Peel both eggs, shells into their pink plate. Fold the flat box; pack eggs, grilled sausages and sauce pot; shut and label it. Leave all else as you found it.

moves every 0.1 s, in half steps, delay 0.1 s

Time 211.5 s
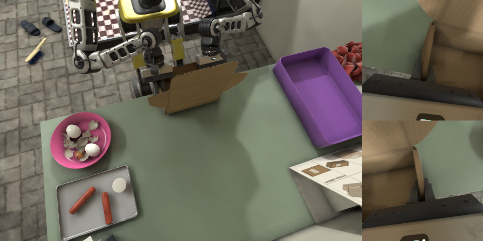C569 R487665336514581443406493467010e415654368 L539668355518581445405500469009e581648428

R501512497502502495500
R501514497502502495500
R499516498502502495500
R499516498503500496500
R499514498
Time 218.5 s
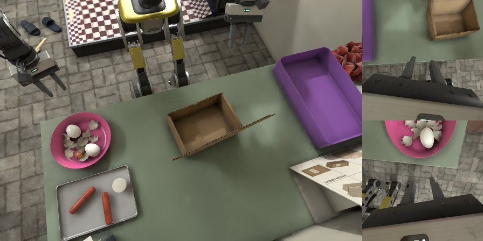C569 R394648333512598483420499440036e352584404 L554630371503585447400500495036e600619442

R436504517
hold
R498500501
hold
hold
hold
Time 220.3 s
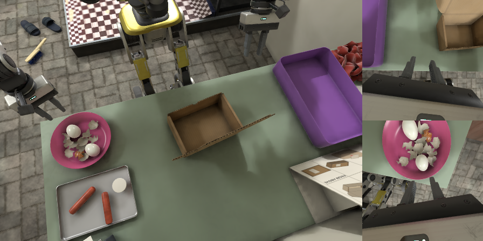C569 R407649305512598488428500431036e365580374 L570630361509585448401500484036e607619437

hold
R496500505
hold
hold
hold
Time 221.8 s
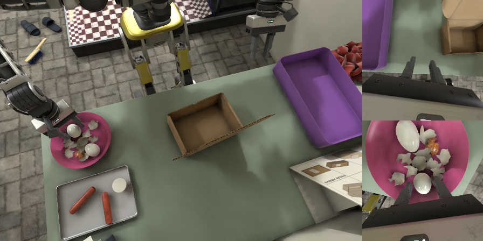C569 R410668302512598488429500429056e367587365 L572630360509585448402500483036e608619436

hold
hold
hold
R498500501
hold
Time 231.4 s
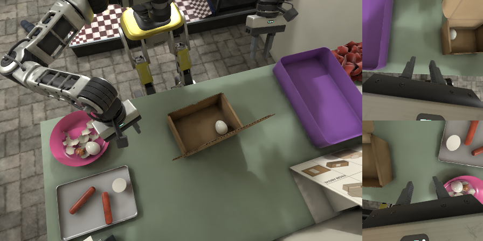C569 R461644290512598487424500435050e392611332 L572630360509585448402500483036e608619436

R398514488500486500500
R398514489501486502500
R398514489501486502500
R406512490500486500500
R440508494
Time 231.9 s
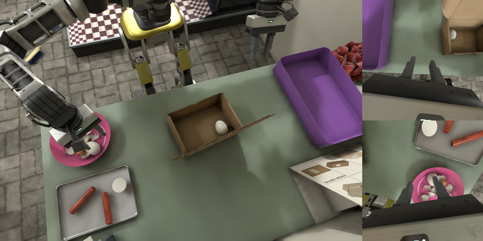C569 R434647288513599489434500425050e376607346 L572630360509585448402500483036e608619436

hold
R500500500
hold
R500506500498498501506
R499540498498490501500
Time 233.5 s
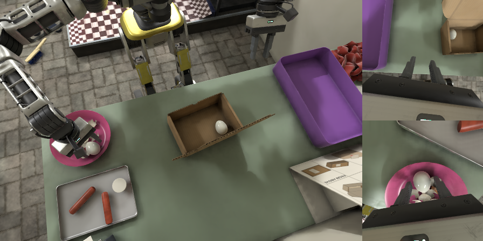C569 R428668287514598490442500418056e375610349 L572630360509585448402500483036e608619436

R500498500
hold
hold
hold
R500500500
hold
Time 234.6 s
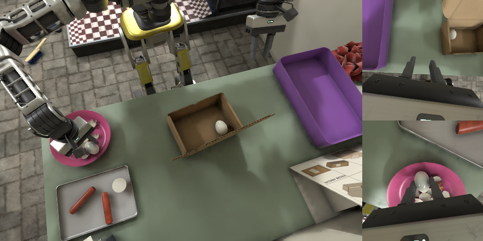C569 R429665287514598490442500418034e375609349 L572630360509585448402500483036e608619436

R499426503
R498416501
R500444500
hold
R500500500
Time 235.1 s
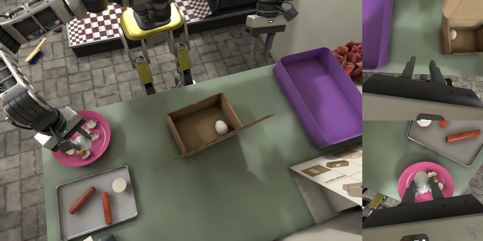C569 R429649287514598490442500418034e375607348 L572630360509585448402500482036e608619436

hold
R507498501
R541494505500506500500e516502480
R583486510500514500500e535508460
R602482512500518500500
R602484512500518500500
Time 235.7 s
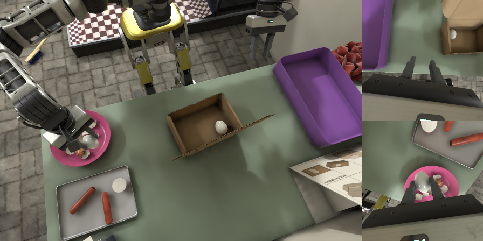C569 R437648288514598489438500421034e379608344 L572630360510585448402500482036e608619436

R603484510500516500500
R605482509500516500500
R604482511502518499500
R602484512502518499500
R602486515500516500500
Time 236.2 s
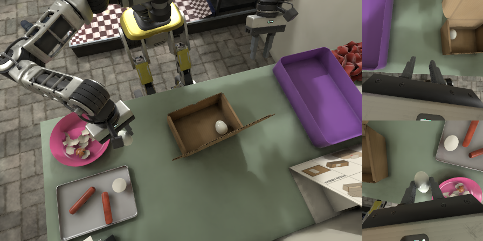C569 R465643291511599487426500432034e397612329 L572630360510585448402500482036e608619436

R601490522500516500500
R598494533499512498500e580496475
R594498542499510498500e575482479
R592500548500510500500e571480484
R594504547500510500500e580486488
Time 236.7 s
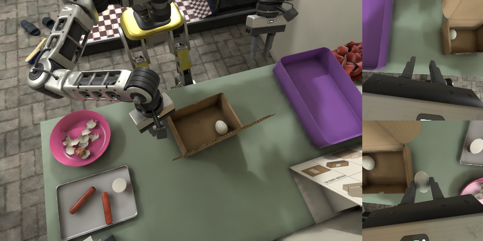C569 R493641299510599486418500443034e423610320 L572630360510585448402500482036e608619436

R594504547499510498500
R594504547499508498500
R591504546500508500500
R592504548500510500500
R592504548499510498500
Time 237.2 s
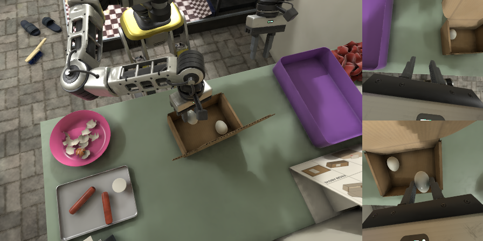C569 R516642310508599485413500450034e442609319 L572630360510585448402500482036e608619436

R589508547499508498500
R576530538500506500500
R557556528500506500500e550516521
R529578516
R508582507
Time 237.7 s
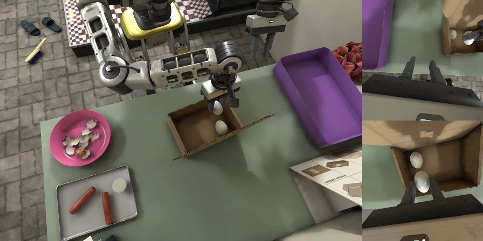C569 R537649320507599484410499457034e463610325 L572630360510585448402500482036e608619436

R498572501
R497554499
R500540500
R500532500
R500518500
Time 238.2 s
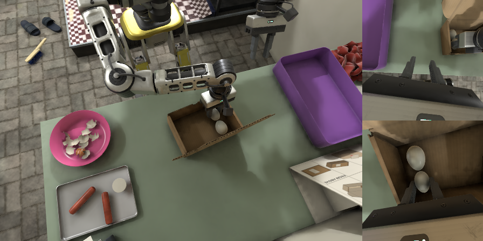C569 R538667321507598484410500457034e463620326 L572630360509585448402500483036e608619436

R500506500
hold
hold
R500500500500500500516
hold
hold
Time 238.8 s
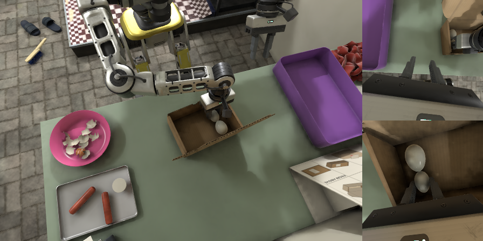C569 R538668321507598484410500457051e462620326 L572630360509585448402500483036e608619436

hold
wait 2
R500476500
R500432500
R500400500e504446491
R496392497
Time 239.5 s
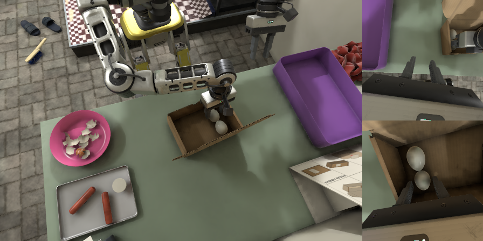C569 R538662321507598484410500457050e463617326 L572630360509585448402500483036e608619436

R474412487
R441446471500502500500
R414474456499504498500e416484471
R405488452497504499500e403478473
R404494450e401488481
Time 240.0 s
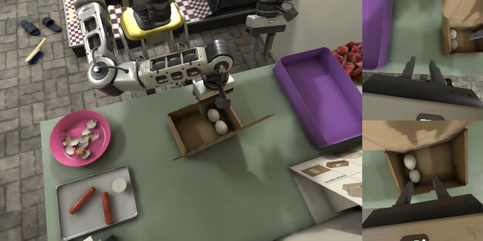C569 R527643316508598484409500458050e453608321 L572630360509585448402500483036e608619436

R404498450497502499500e403500489
R402498451e402504496
R402496451498504501500e403500503
R402494451498504501500
R402496451497504499500
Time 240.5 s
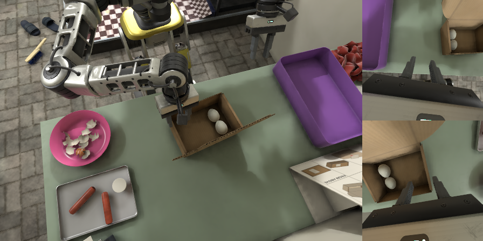C569 R499641301508598480408500461050e422606320 L572630360509585448402500483036e608619437

R407498446
R415500440497504499500
R424506428497504499500
R434510417496504500500
R441514409496504500500
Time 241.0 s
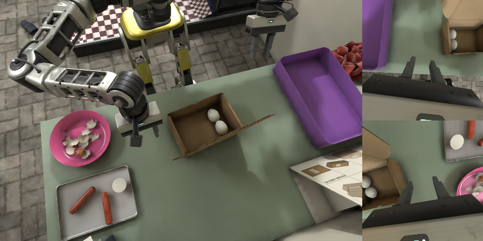C569 R476642285509597478407500463050e406607324 L572630360509585448402500483036e608619436

R446516404495504498500
R444516405495504498500
R443516408495506498500
R445516407
R446516406496504500500
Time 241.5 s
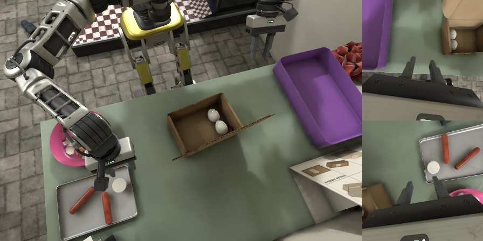C569 R460646261509596474406500467050e406608324 L572630360509585448402500483036e608619436

R446514406495504498500
R446512406495506498500
R458510427495504498500
R481506465
hold
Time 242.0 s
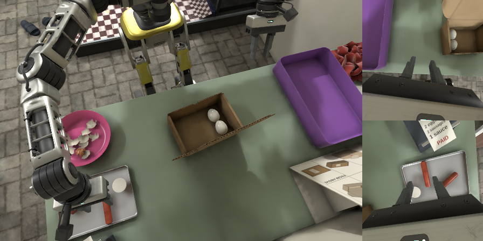C569 R448649240509595472405501470050e414607321 L572630360510585448402500482036e608619436

hold
hold
hold
R501538497500502500486
R503574496
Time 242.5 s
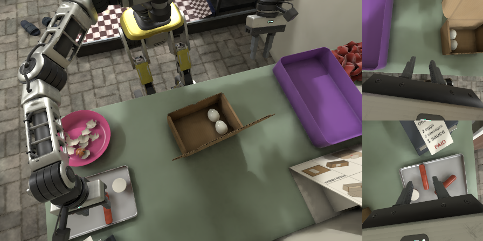C569 R447650239509595470404500470050e415608321 L572630360509585448402500483036e608619436

R504582498
R503562501
R498548501
R498538501
R500524500
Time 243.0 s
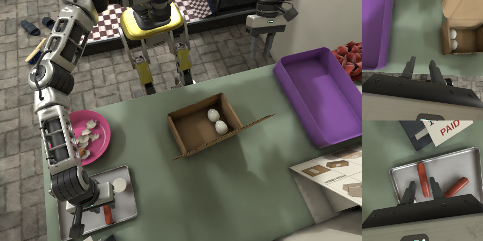C569 R447668239509595470404500471036e416616322 L572630360509585448402500483036e608619436

hold
hold
hold
R500498500500500500482
hold
hold
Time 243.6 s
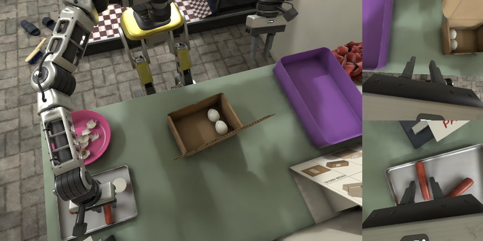C569 R447669239509595470404500471021e416616322 L572630360509585448402500483036e608619436

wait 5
R500496500
R500490500e498488496
R500474500
R500456500
R500438500
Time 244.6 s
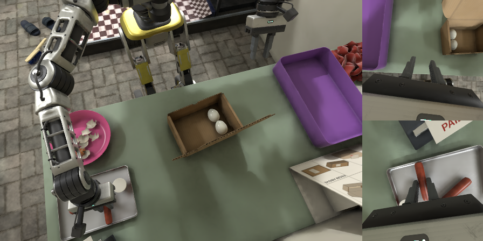C569 R447667239509595470404500471021e416614322 L572630360509585448402500482036e608619436

R499422498
R500432500
R500464500
hold
hold
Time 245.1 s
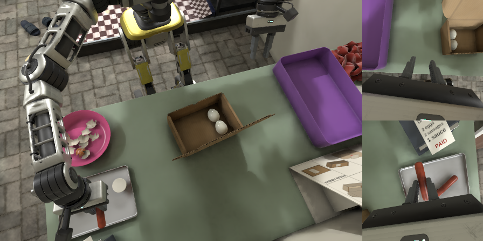C569 R447652239509595470404500471021e415608321 L572630360509585448402500483036e608619436

hold
R523492538500498500500
R546484575500496500500
R553482592500496500500
R553484592500496500500e460500515
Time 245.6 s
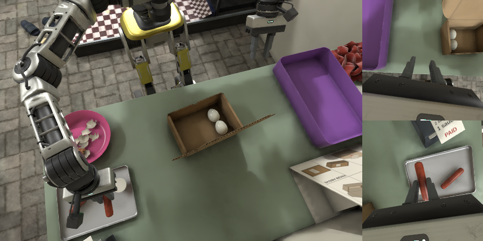C569 R455649251510595470405500469021e407609324 L572630360509585448402500483036e608619436

R554484594503496501500e472492511
R555482593502496499500
R557482592502496499500
R557482592502496499500
R557482592503496501500
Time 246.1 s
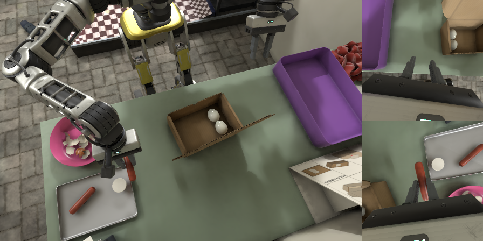C569 R470644275511595470406500466021e403609326 L572630360509585448402500483036e608619436

R559482591503496501500
R567486584500494500500
R576492572500494500500
R591498553502494499500e572494477
R600504537502494499500
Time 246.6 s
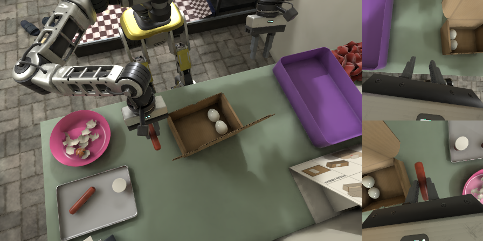C569 R486641293511595471408499462021e410609323 L572630360510585448402500482036e608619436

R603508530
R598514529500496500500
R579538523500494500500
R555568518
R528586510
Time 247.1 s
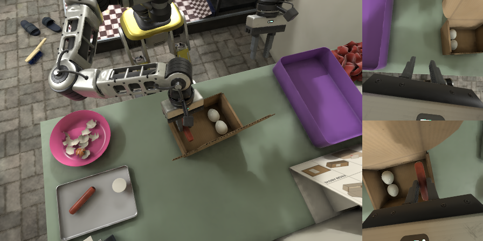C569 R511650301512595472409499458021e434612319 L572630360510585448402500482036e608619436

R509586504
R500574500
R497558499
R500542500e495512503
R500532500
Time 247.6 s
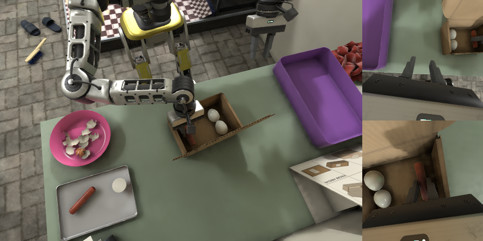C569 R513667301513595472409500458021e434620321 L572630360509585448402500483036e608619436

R500518500
hold
hold
R500502500500500500511
hold
hold
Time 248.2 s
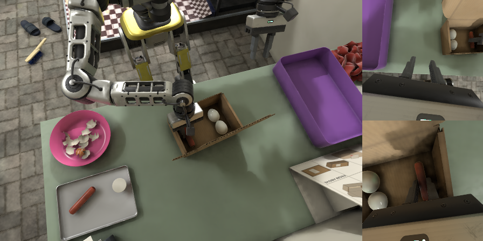C569 R513670301513595472409500458032e434621321 L572630360509585448402500483036e608619436

hold
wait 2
R500476500
R500436500
R500406500
R501400502
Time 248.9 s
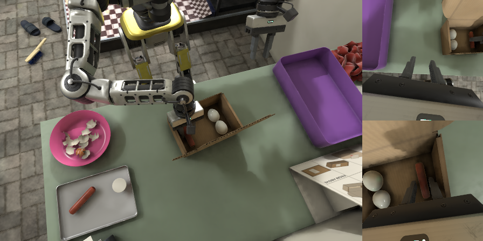C569 R513661301513595472409500458032e434616320 L572630360509585448402500482036e608619436

R485410497500506500500
R457428487502516499500
R428454478503528501500e452476499
R412478473503536501500e436484503
R404490470503540501500
